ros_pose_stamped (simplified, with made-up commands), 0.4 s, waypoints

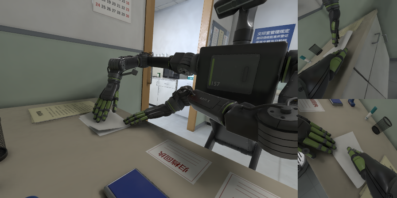R 380 -384 843, -28 -8 -96, 87 40 -29, 30, tips 56 104 75, 26 143 98, 4 154 102, -18 144 98, -40 123 85. L 315 -223 790, 12 -19 -97, -70 68 -22, 30, tips 56 -104 75, 27 -144 97, 5 -153 102, -18 -145 98, -40 -124 84. Camera 700 153 1055, -69 -69 -23, -71 70 6
right_pose: {position: {x: 0.3803, y: -0.3844, z: 0.8425}, orientation: {x: -0.538, y: -0.830, z: 0.112, w: 0.096}}
right_gripper: {position: 0.0298}
right_thumb: {thumb_x: 0.0558, thumb_y: 0.1036, thumb_z: 0.0746}
right_index: {index_x: 0.0263, index_y: 0.1430, index_z: 0.0980}
right_middle: {middle_x: 0.0039, middle_y: 0.1539, middle_z: 0.1018}
right_ring: {ring_x: -0.0181, ring_y: 0.1445, ring_z: 0.0976}
right_little: {little_x: -0.0400, little_y: 0.1227, little_z: 0.0853}
left_pose: {position: {x: 0.3154, y: -0.2227, z: 0.7898}, orientation: {x: -0.387, y: 0.915, z: -0.111, w: 0.021}}
left_gripper: {position: 0.0299}
left_thumb: {thumb_x: 0.0559, thumb_y: -0.1036, thumb_z: 0.0747}
left_index: {index_x: 0.0269, index_y: -0.1436, index_z: 0.0971}
left_middle: {middle_x: 0.0046, middle_y: -0.1535, middle_z: 0.1017}
left_ring: {ring_x: -0.0179, ring_y: -0.1447, ring_z: 0.0976}
left_little: {little_x: -0.0398, little_y: -0.1238, little_z: 0.0845}

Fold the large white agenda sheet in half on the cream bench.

right_pose: {position: {x: 0.3802, y: -0.3851, z: 0.8418}, orientation: {x: -0.538, y: -0.830, z: 0.114, w: 0.098}}
right_gripper: {position: 0.0297}
right_thumb: {thumb_x: 0.0559, thumb_y: 0.1036, thumb_z: 0.0746}
right_index: {index_x: 0.0263, index_y: 0.1439, index_z: 0.0973}
right_middle: {middle_x: 0.0037, middle_y: 0.1542, middle_z: 0.1006}
right_ring: {ring_x: -0.0181, ring_y: 0.1445, ring_z: 0.0977}
right_little: {little_x: -0.0400, little_y: 0.1219, little_z: 0.0858}
left_pose: {position: {x: 0.3159, y: -0.2228, z: 0.7864}, orientation: {x: -0.387, y: 0.915, z: -0.111, w: 0.021}}
left_gripper: {position: 0.0295}
left_thumb: {thumb_x: 0.0558, thumb_y: -0.1037, thumb_z: 0.0747}
left_index: {index_x: 0.0273, index_y: -0.1433, index_z: 0.0966}
left_middle: {middle_x: 0.0043, middle_y: -0.1525, middle_z: 0.1023}
left_ring: {ring_x: -0.0172, ring_y: -0.1444, ring_z: 0.0979}
left_little: {little_x: -0.0400, little_y: -0.1248, little_z: 0.0836}
